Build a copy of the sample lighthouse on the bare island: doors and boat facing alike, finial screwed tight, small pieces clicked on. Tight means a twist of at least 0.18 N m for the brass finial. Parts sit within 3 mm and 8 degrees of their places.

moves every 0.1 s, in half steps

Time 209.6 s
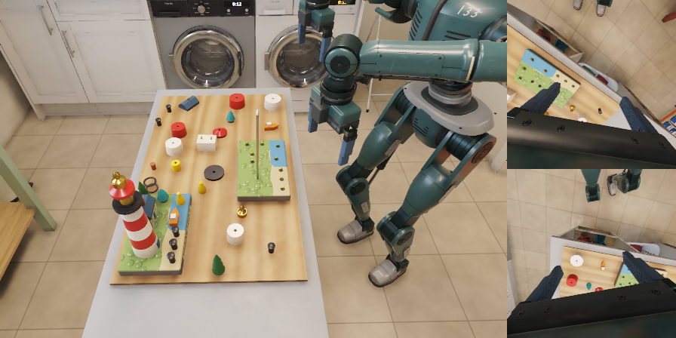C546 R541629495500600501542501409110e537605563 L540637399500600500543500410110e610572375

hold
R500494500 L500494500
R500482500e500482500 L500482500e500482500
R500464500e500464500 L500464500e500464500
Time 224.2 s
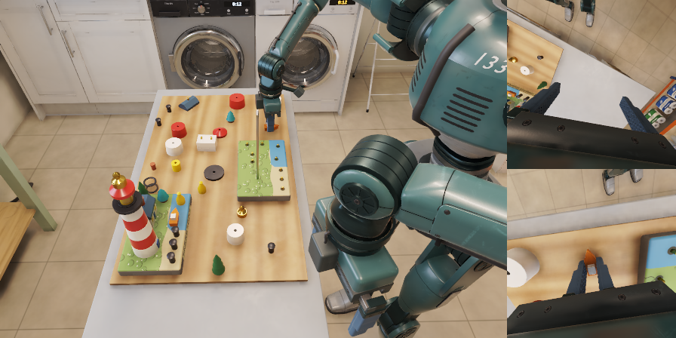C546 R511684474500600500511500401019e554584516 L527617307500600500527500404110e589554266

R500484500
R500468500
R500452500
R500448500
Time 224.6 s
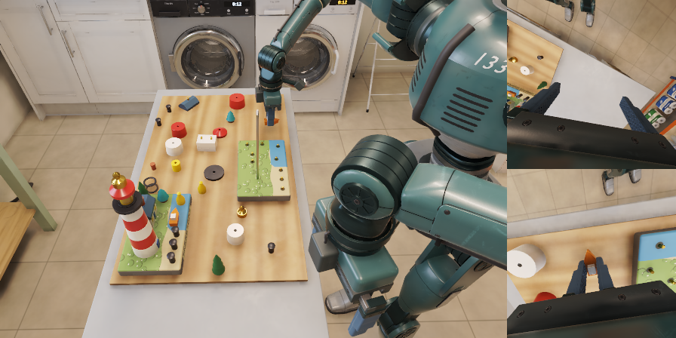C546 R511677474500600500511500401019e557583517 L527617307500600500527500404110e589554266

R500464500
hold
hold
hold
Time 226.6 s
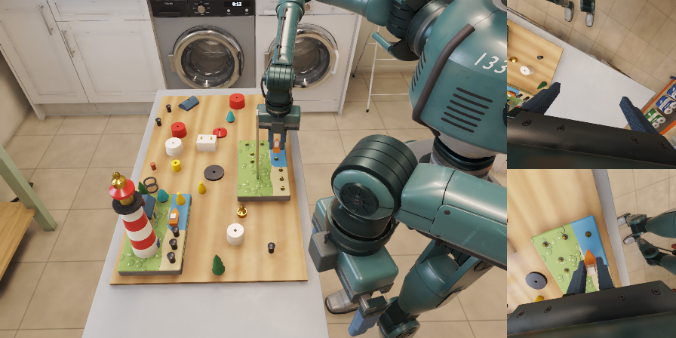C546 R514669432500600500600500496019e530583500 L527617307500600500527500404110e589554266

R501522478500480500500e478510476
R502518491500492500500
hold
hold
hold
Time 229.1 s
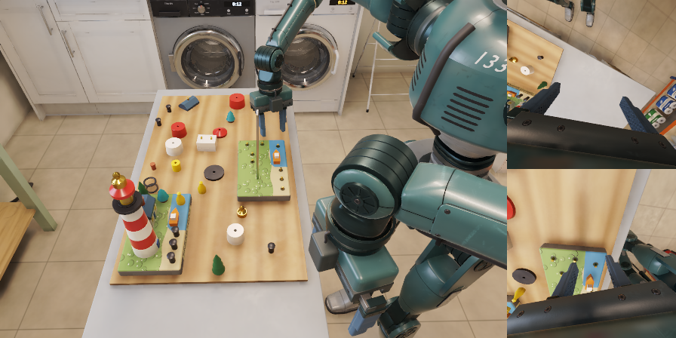C546 R512671455508598481592500539055e552583515 L527617307500600500527500404110e589554266

R494498601477450487500
R494496601478450486509
R494496601480450483500
R493496602482450481500
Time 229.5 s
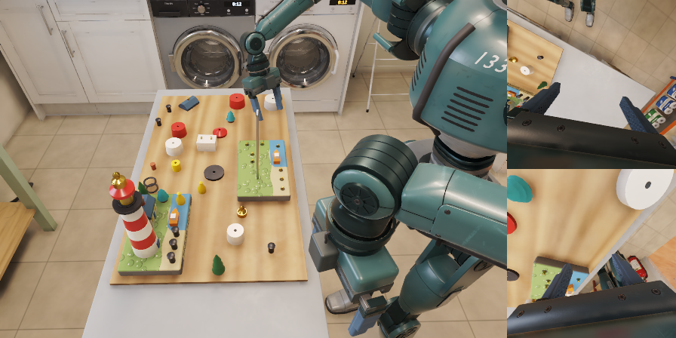C546 R511670476526592472573500568073e556583517 L527617307500600500527500404110e589554266

R494496604483450480500
R496496605483452480500
R495498602487454480500
R498504592490458480500
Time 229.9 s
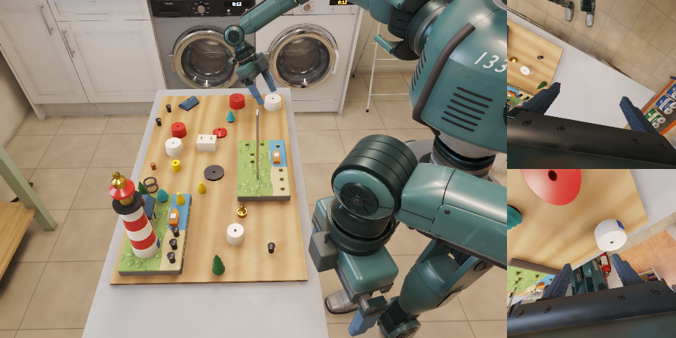C546 R510669498548584474547501588073e547585512 L527617307500600500527500404110e589554266

R507516563494468485500
R512526534499480492500
R509522514
hold
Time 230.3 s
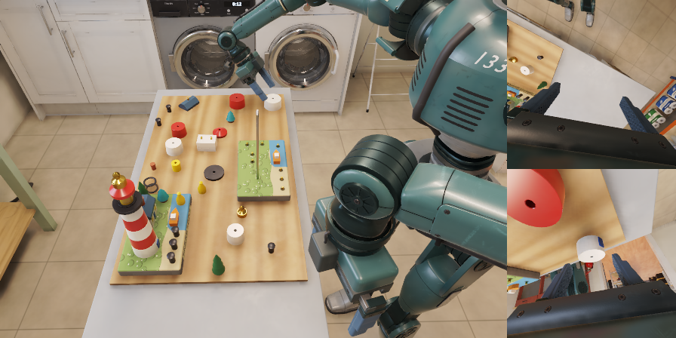C546 R512673507558579480532500595073e541588508 L527617307500600500527500404110e589554266

R500502500
R500500500500500500500
R500500500
hold
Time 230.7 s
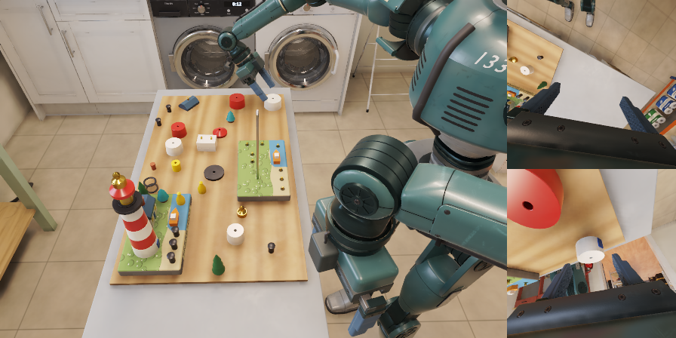C546 R512673507558579480532500595073e541588508 L527617307500600500527500404110e589554266

hold
hold
R505512496
R512526494
R518536493
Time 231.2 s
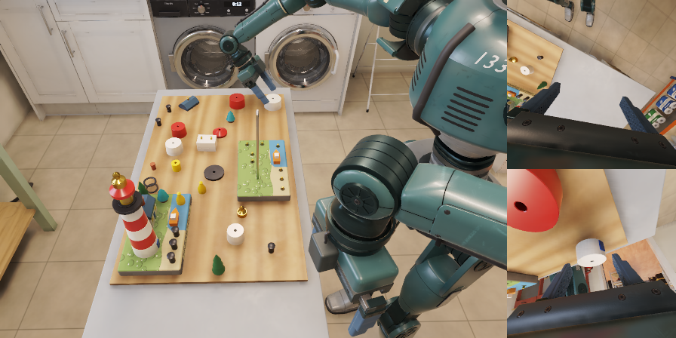C546 R513677506558579480532500595073e541589508 L527617307500600500527500404110e589554266

R519538495
R516534495
R511524496
R506512499
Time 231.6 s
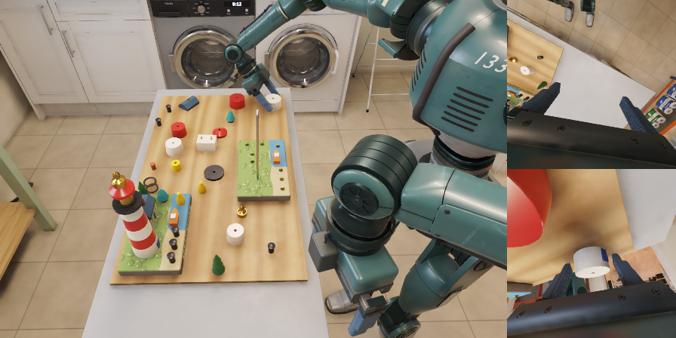C546 R516683505558579480532500595073e541591508 L527617307500600500527500404110e589554266

hold
hold
R500500500500500500460
R500500500500500500460
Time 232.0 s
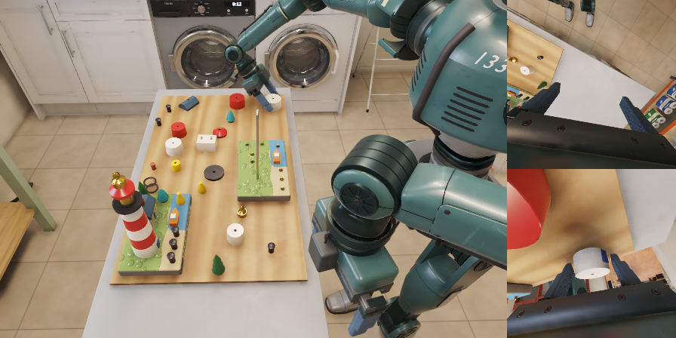C546 R516683505558579480532500595065e541591508 L527617307500600500527500404110e589554266

R500500500500500500460
R500500500500500500460
R500500500500500500490
R500500500500500500490
R500498500500500500490
R500482500
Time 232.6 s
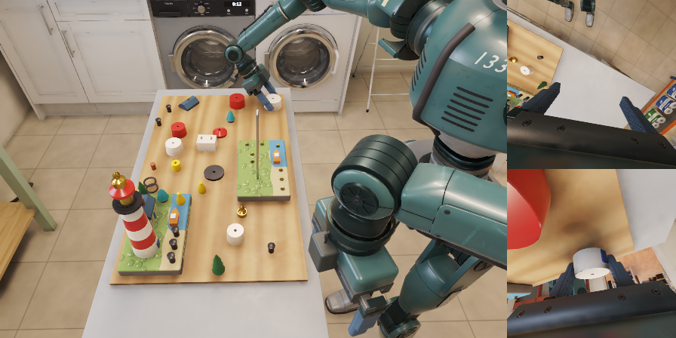C546 R516683505558579480532500595057e541591508 L527617307500600500527500404110e589554266

R500462500
R500442500
R502434501
R500454500
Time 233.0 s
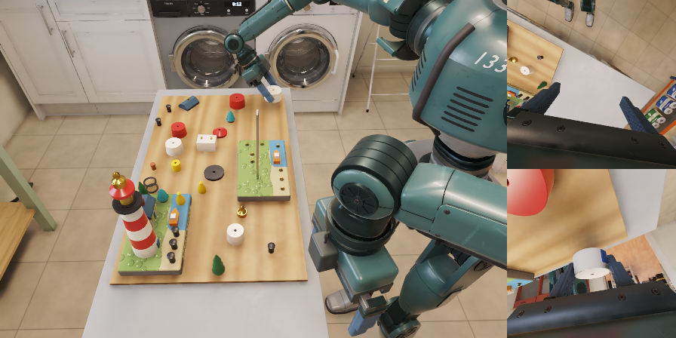C546 R516673505558579480532500595057e546587511 L527617307500600500527500404110e589554266

hold
hold
hold
R498488486500506500500
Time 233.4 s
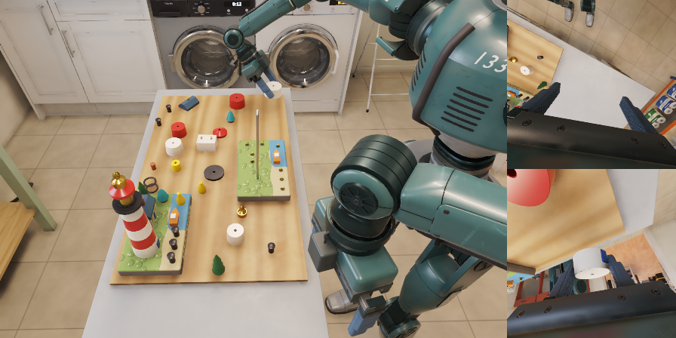C546 R516671505558579480532500595057e547586512 L527617307500600500527500404110e589554266

R497476470500516500500
R494460448500528500500
R492448431500538500500
R489438419500542500500
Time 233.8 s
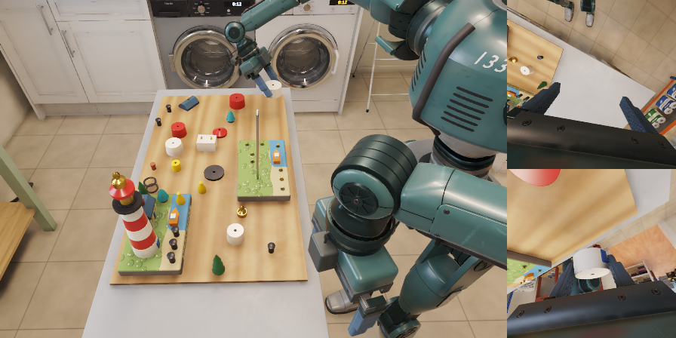C546 R515663496553579470549500587057e551584514 L527617307500600500527500404110e589554266

R490434414498546499500
R488432413498546499500
R488432413498548499500
R485434414500548500500
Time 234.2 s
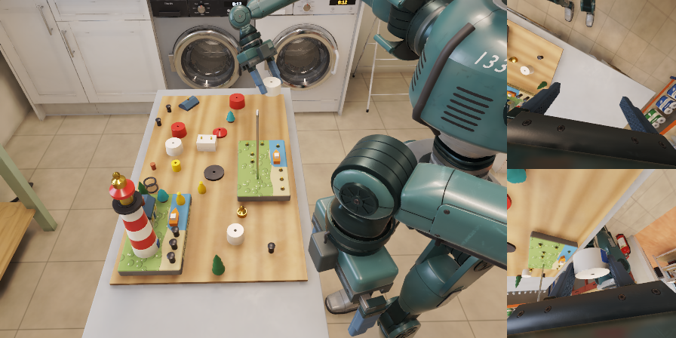C546 R512650478541579454575500567057e559582518 L527617307500600500527500404110e589554266

R485438414501548498500
R485440414498548499500
R485440414498548499500
R485442414500550500500e519504505
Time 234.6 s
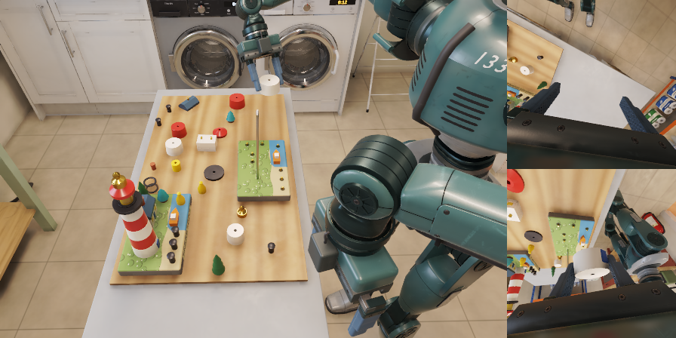C546 R509637460523579443593500537057e564581519 L527617307500600500527500404110e589554266

R485444414500550500500e510504503
R485446414500550500500e503502500
R482446414500550500500e491496498
R482452414500550500500e479496494
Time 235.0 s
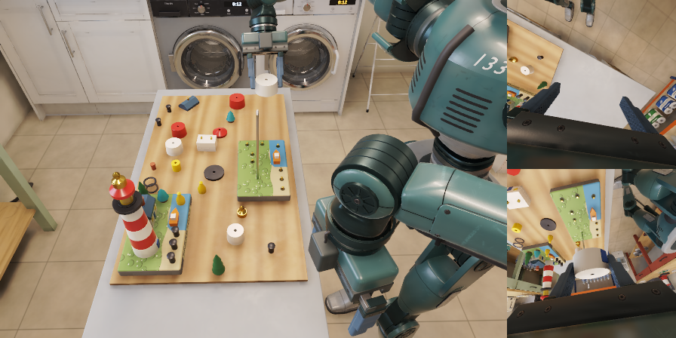C546 R506625441501579439600500502057e565581519 L527617307500600500527500404110e589555266

R482452414500552500500
R483452417500552500500
R483454417500552500500
R485460421498550499500e432482471
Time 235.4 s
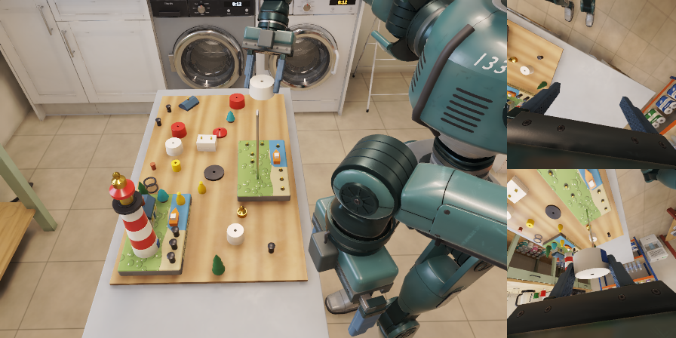C546 R502616424479579443594501466057e555580516 L527617307500600500527500404110e589555266

R486468429498544499500e429476464
R489488452499532502500e447480470
R493510472499520502500
R498512489
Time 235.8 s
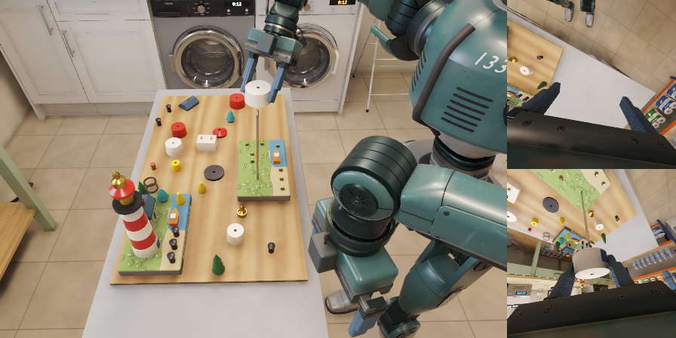C546 R500613412466579449584501445057e544576511 L527617307500600500527500404110e589554266

hold
R500500500
hold
hold
hold
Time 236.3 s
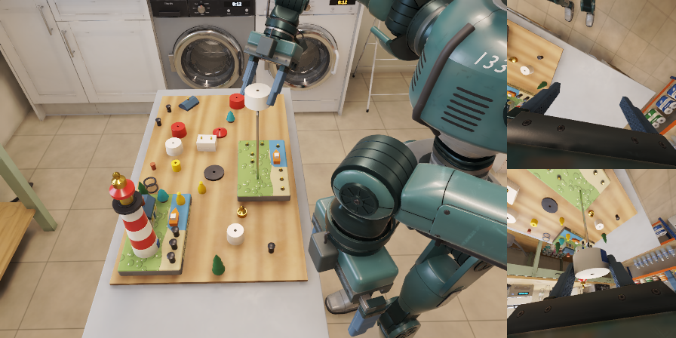C546 R500613412466578448583500445057e543576510 L527617307500600500527500404110e589554266

R500514500
R498528499
R498532499500502500500
R500528500
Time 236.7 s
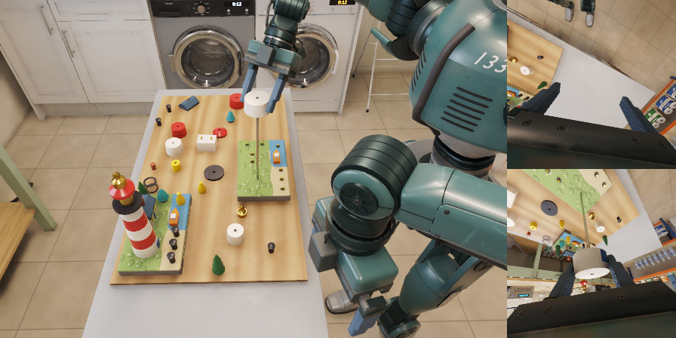C546 R499619412465579449583500444057e543577510 L527617307500600500527500404110e589554266

R500536500500500500500
R500550500
R500578500
R500600500
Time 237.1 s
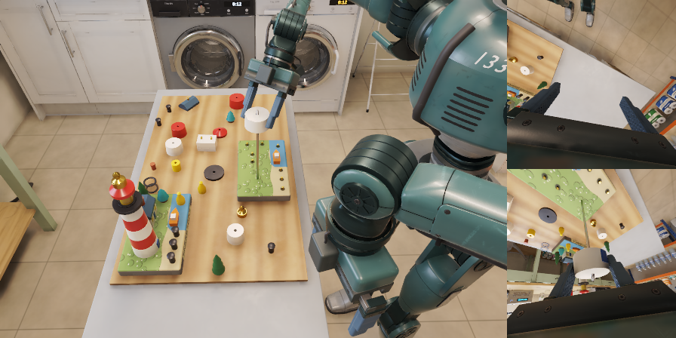C546 R499632412465579449583500444057e543580510 L527617307500600500527500404110e589554266

R500614500
R500616500
R500620500e478530483
R500618500
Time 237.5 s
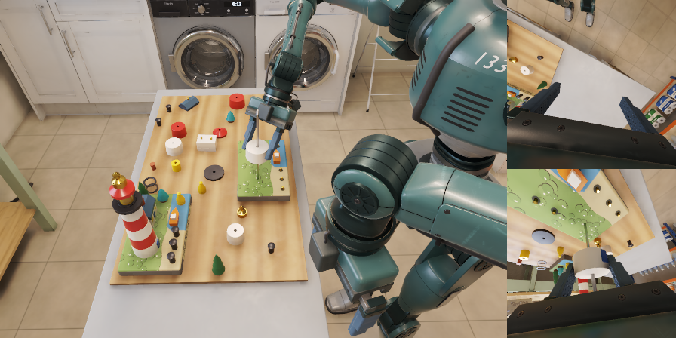C546 R499657412466579449583500444057e539587507 L527617307500600500527500404110e589554266

R500606500
R500592500
R500566500
R500542500
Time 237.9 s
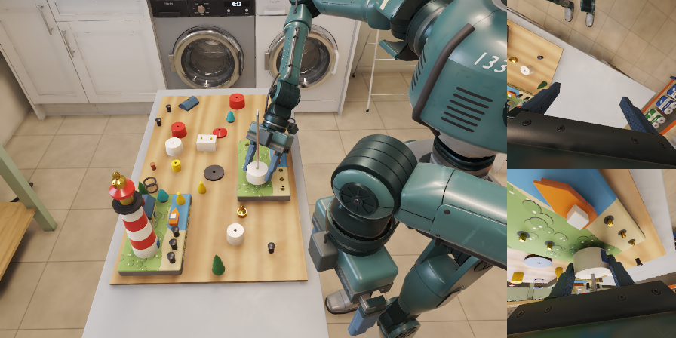C546 R500674412466579449583500444057e536595503 L527617307500600500527500404110e589554266

R500520500
hold
hold
R500502500500500500514
R500502500500500500511
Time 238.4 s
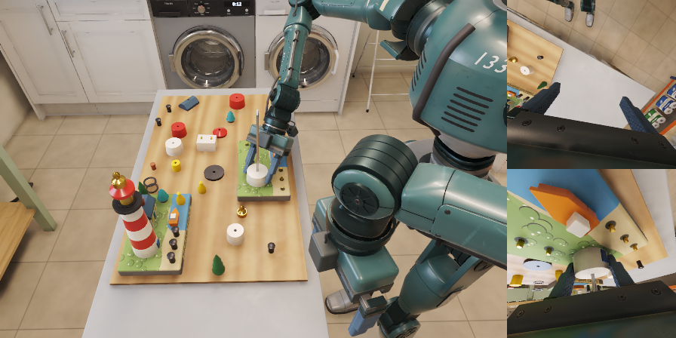C546 R500676412466579449583500444057e536596503 L527617307500600500527500404110e589554266

hold
hold
R503498502
R510486513
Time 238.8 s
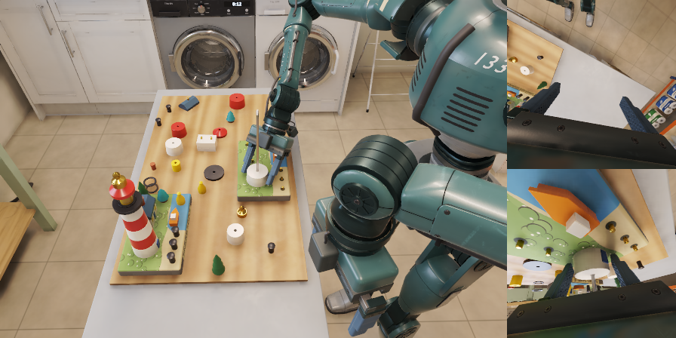C546 R500676412466579449583500444068e536596503 L527617307500600500527500404110e589554266

R514472528500502500500
R504456548500508500500
R487448563500516500500
R452454569501524498500
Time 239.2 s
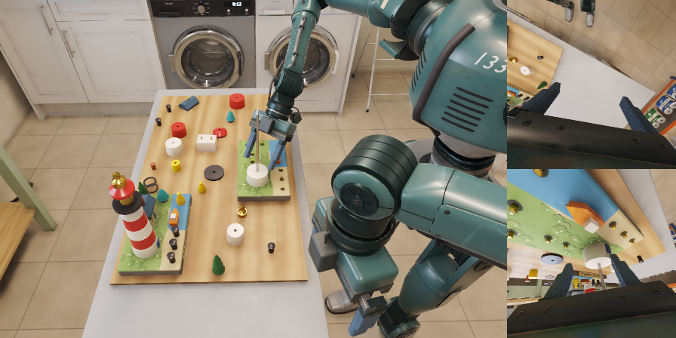C546 R500668421462579451580500440068e544590510 L527617307500600500527500404110e589554266

R424468568501532498500
R405480569501538498500
R404488570500538500473
R406492571500538500500
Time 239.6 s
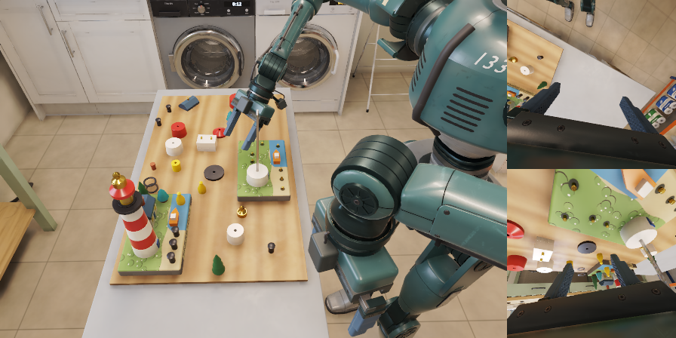C546 R483663435453579462562500422065e547587512 L527617307500600500527500404110e589554266

R404494573500538500470e483496490
R404496570501538498500e477494487
R404498570501538498485
R407500570501538498500
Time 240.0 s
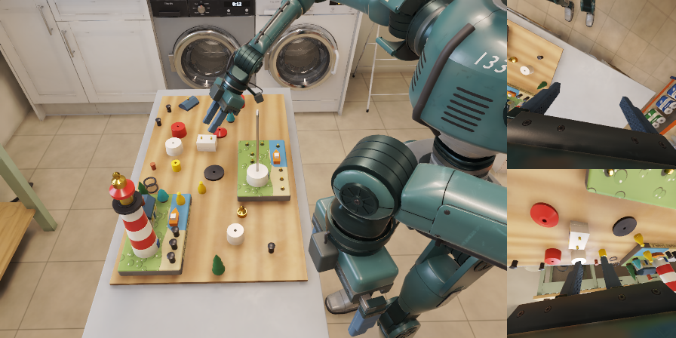C546 R463662450445580476539499408032e543587510 L527617307500600500527500404110e589554266

R407502573502538501500
R407506573502538501500
R408510571501538498500
R410514569501538498500e448510456
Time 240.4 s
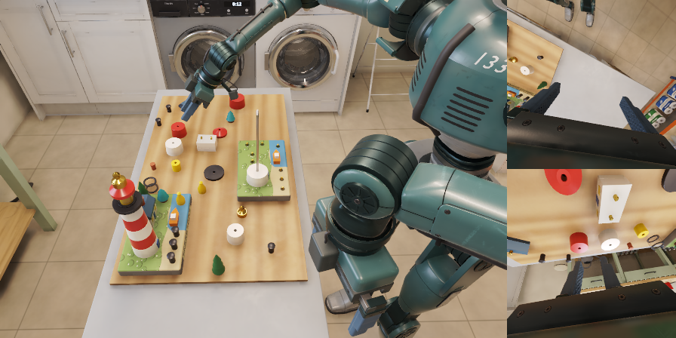C546 R444663465441580492513500401032e535589504 L527617307500600500527500404110e589554266

R411522568500538500500
R417530563500534500500
R430540552500528500500
R449542534502518501500
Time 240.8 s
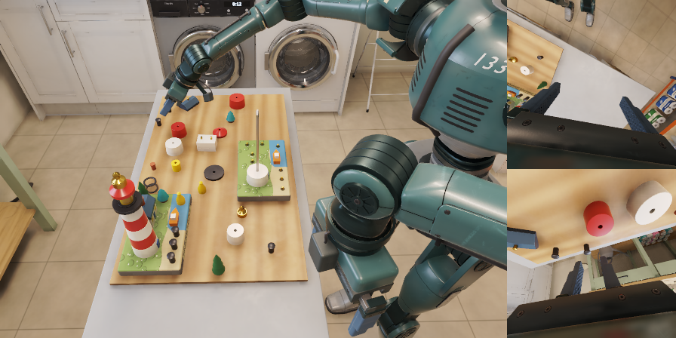C546 R427669479442581506488499401032e525593492 L527617307500600500527500404110e589554266

R467538517502510501500
R485522506
R496508502
hold
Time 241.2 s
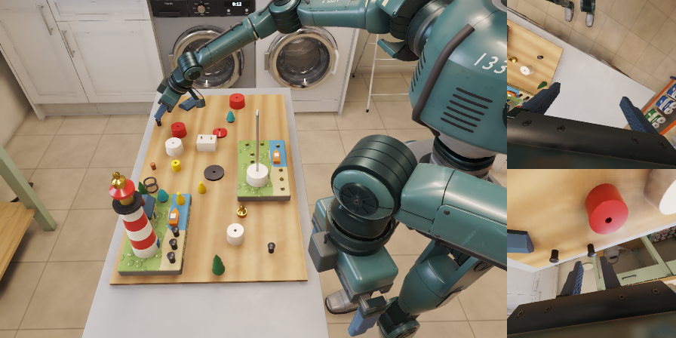C546 R422674481442581509484500401032e521597487 L527617307500600500527500404110e589554266

hold
hold
hold
R496516499
R491530498
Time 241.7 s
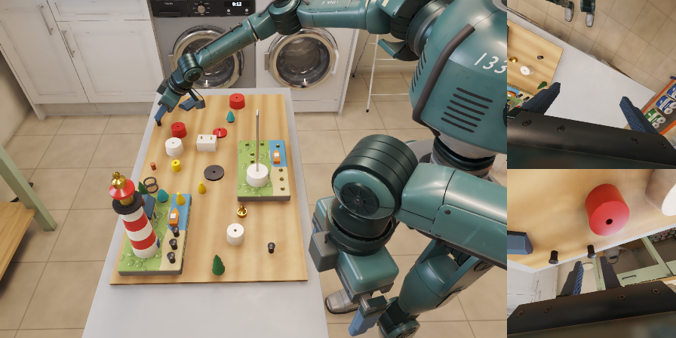C546 R422676481442581509484500401032e521598486 L527617307500600500527500404110e589554266

R487534498
R488526499
R494516501
hold
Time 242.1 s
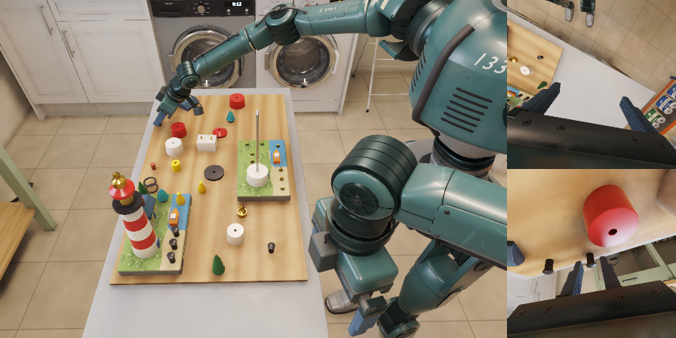C546 R420681481442581509484500401032e519603480 L527617307500600500527500404110e589554266

hold
R500500500500500500468
hold
hold
hold
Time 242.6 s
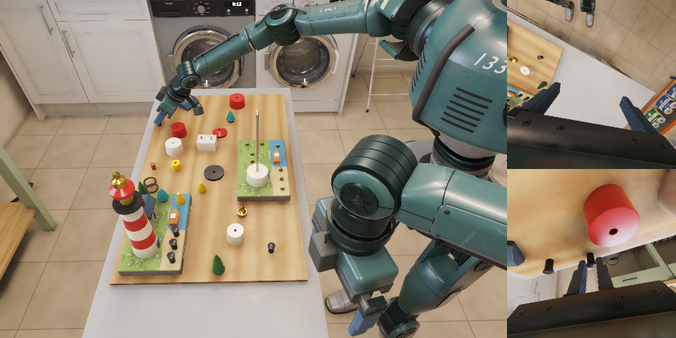C546 R420681481441581509484500401017e519603480 L527617307500600500527500404110e589554266

hold
hold
R500496500
R500484500
R500468500
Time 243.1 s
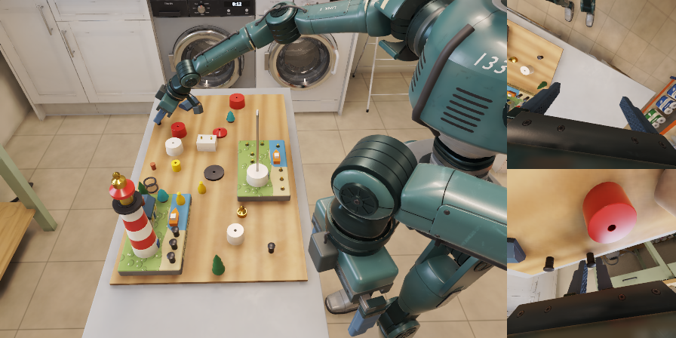C546 R420679481442581509484500401016e519602481 L527617307500600500527500404110e589554266

R500452500
R500446500e503464522
R500462500
hold
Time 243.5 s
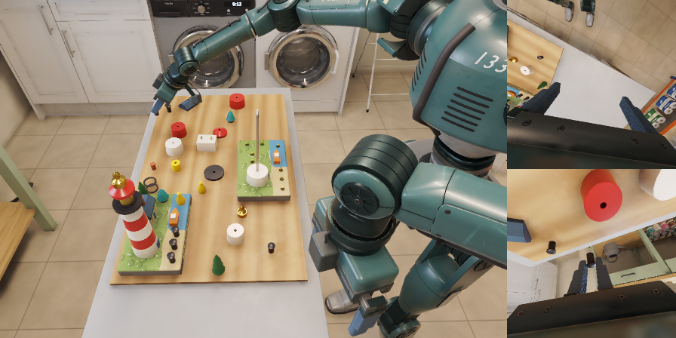C546 R420670481442581509484500401016e520596485 L527617307500600500527500404110e589554266

hold
hold
R519496495500498500500
R545488487
R576480480500496500500
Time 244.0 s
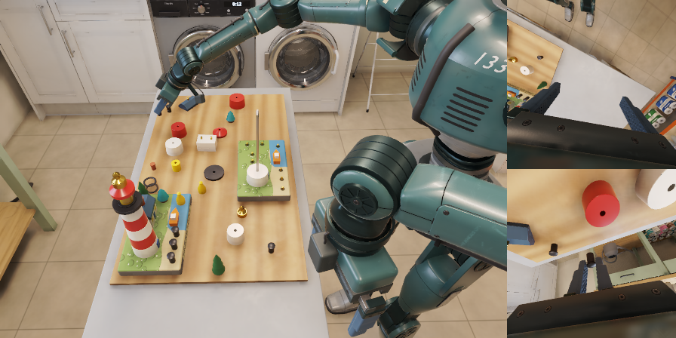C546 R424669480441581509485500401016e523594490 L527617307500600500527500404110e589554266

R596474470
R612472465498494499500
R620468461498494499500
R624468459501494498500
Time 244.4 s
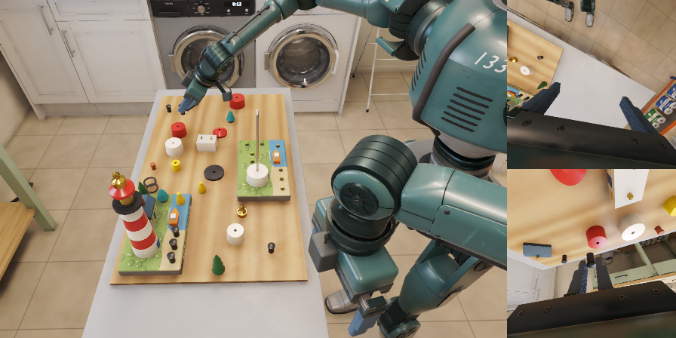C546 R446663472441581506489499401016e536588505 L527617307500600500527500404110e589554266

R625468454501494498500
R623474450501494498500
R619480442500494500500
R613486430500494500500
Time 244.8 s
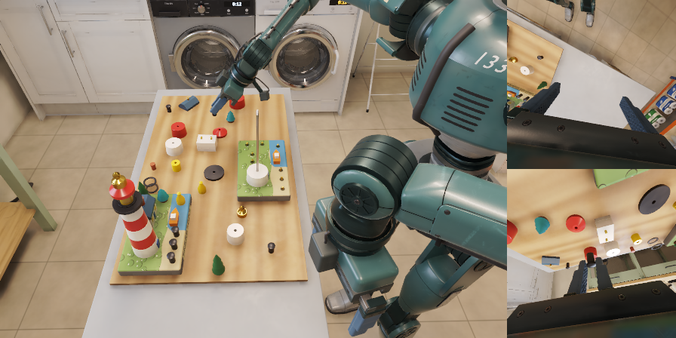C546 R472657461441580504493500400016e548585513 L527617307500600500527500404110e589554266

R606494420498494499500
R599502407500494497500e468508483
R589510399501492498500
R577514392502492501500
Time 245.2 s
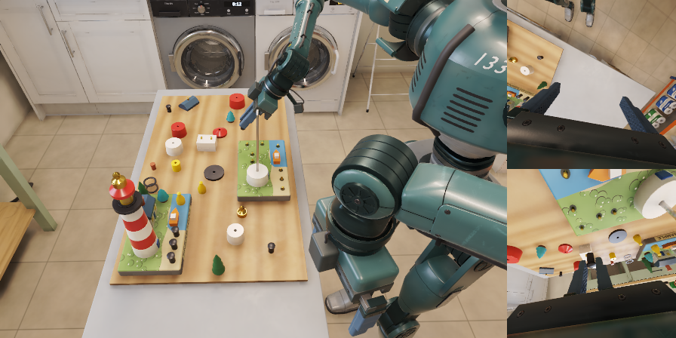C546 R492657443441581501498500400016e543587510 L527617307500600500527500404110e589555266

R575520388500494500500
R571520386500494500500e407556401
R569522386500494500500e411558385
R565524391500494500500e427564377
